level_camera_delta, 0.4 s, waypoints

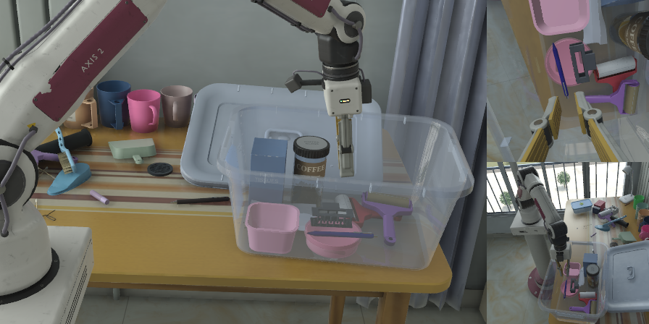R 218 581 1137, 16 99 0, 3 0 100, 22. Camera 779, 2 46 89, 100 -4 0

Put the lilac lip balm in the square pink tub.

R419437514506514500500
